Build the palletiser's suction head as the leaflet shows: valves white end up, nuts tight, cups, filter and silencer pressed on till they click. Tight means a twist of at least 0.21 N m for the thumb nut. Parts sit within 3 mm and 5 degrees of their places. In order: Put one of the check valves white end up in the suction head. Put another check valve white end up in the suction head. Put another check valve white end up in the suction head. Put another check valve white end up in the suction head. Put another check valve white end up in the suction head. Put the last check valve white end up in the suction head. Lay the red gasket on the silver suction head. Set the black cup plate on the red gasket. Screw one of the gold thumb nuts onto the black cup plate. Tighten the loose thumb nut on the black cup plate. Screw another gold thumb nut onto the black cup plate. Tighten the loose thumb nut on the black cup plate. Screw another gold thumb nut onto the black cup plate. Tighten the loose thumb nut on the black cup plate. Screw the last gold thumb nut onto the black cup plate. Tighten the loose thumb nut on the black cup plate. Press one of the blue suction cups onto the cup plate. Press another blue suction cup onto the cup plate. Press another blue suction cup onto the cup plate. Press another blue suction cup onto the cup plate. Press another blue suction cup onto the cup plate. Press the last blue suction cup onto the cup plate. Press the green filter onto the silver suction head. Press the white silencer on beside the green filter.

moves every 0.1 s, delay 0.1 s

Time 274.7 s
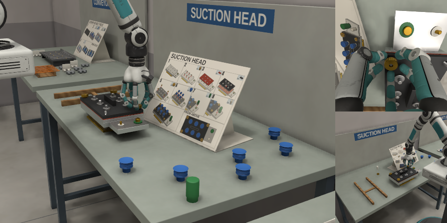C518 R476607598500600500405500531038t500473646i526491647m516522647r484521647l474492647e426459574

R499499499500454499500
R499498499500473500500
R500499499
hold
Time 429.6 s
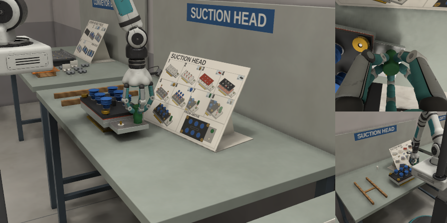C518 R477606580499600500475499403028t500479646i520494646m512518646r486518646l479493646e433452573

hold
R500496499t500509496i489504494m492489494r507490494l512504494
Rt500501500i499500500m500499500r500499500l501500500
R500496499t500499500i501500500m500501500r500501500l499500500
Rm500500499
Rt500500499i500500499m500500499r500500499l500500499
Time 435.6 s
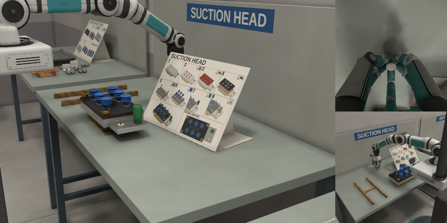C518 R514621683500600500477500403019t500483647i516495648m510514647r489514647l484495648e443513622

R489472490t500509495i486504492m492490493r509488492l513505492
R480472483
R475471479t500509495i486504492m493489493r509488492l513505492
R471473474t500510495i485505491m492488492r510487491l514505492
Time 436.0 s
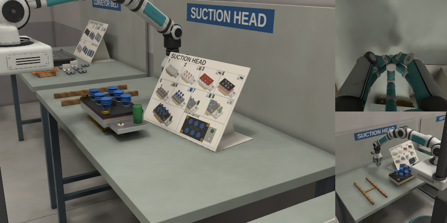C518 R509611679501600501476501403017t500484646i515495647m509514646r490513647l485495646e441497621

R468475469t500511494i483505490m491487491r511485490l516505490
R464476463t500512494i482505489m490486490r512485489l517506490
R462477456r512484489l517506489
R463478450
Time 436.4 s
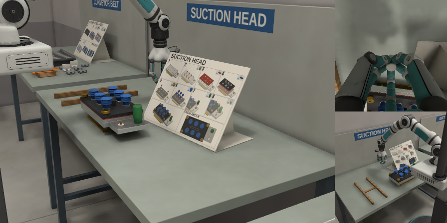C518 R495600666501600501476501403016t500484646i515495647m510513646r490513647l485495646e434473614

R467480445t500512493
R473482441
R479485438
R484487436
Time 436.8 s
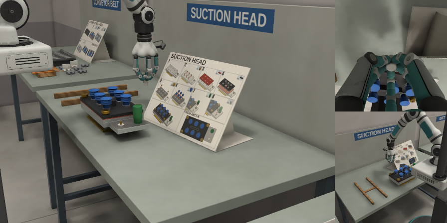C518 R480591643501600501476501403016t500484646i515495647m510513646r490513647l485495646e424454600

R489489435
R492492434
R492495433
R490499434
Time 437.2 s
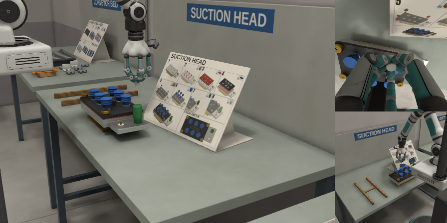C518 R474586615501600501476501403016t500484646i515495647m510513646r490513647l485495646e417444586

R487503435
R484508437
R483512440
R485515451
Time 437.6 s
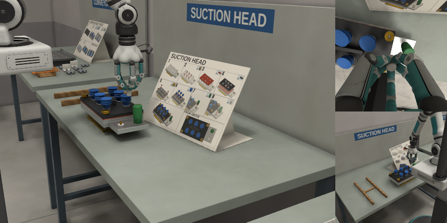C518 R468588587500600501476501403016t500484646i515495647m510513646r490513647l485495646e414440574

R489517468
R495514483
R498507494
hold
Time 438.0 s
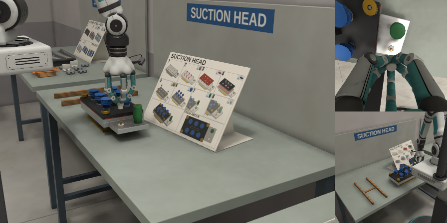C518 R463595572500600501476501403016t500484646i515495647m510513646r490513647l485495646e417441568

R500499499
hold
R500504499
R500513500
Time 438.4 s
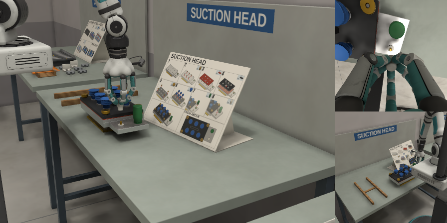C518 R463595572500600500476500403016t500484646i515495647m510513646r490513647l485495646e417441568

R500519501
R500521501500500499500
R499518500
R499512500
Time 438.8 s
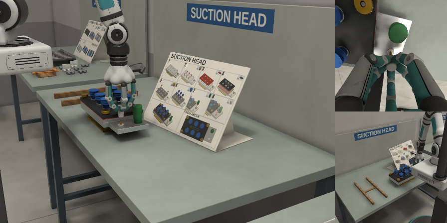C518 R463603572501600500476500403016t500484646i515495647m510513646r490513647l485495646e425445569

R499508500
R499507499
R498507499
hold
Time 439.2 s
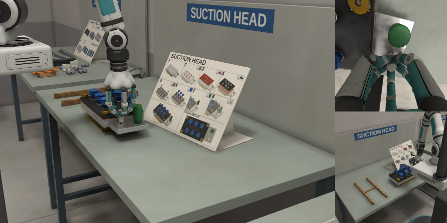C518 R463606572501600500476501403016t500485646i515495647m510513646r490513646l485495646e428448569

R498507500
hold
hold
R498503500500508500500
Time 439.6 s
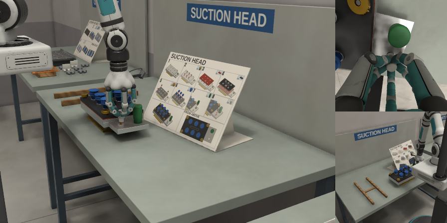C518 R463606572501600500476501403016t500485646i515495647m510513646r491513646l485495645e428448569

R499500500500516500500
R499500500500518500500
R499499500501518500500
R499499499501518500500
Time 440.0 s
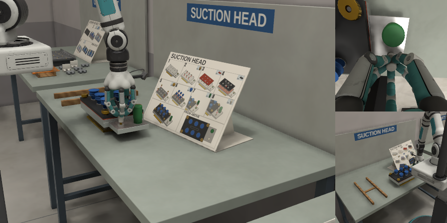C518 R463606572501600500458500409016t500484646i515495647m510513646r490513647l485495646e428448569

R499499498500518500500
R500499499500518500500
R500500499500518500500
R500500499500518500500
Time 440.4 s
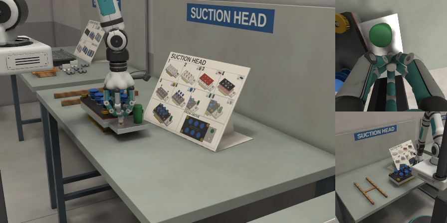C518 R463606572501600500435501424016t500484646i515495647m510513646r490513647l485495646e428448569

R500501499500518500500
R500503500500518500500
R500504500500517499500
R500502500500510499500
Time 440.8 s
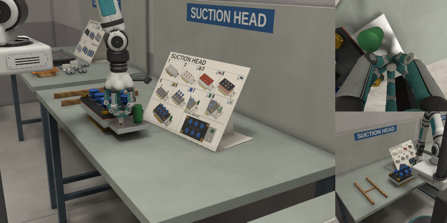C518 R463607572501600500416500446016t500484646i515495647m510513646r490513647l485495646e429448569

hold
R500500499500500500500
hold
Rt500514492i480506487m489484488r514482486l520507487
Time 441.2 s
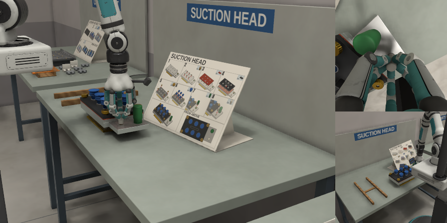C518 R463608572501600500411501453016t500484646i515495647m509513646r490513647l485495646e430449569

R500501499t500515492i478507486m488482487r515481485l521507486
R500503499
R500504500t500515491
R499504500
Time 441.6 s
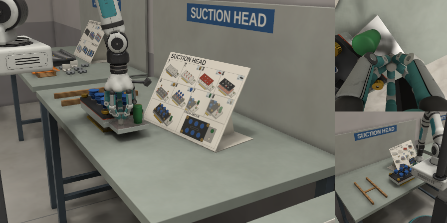C518 R463609572501600500412501453016t500485646i515496647m509513646r490513646l485495646e430449569

R499506499
R500507499
R500507499
hold
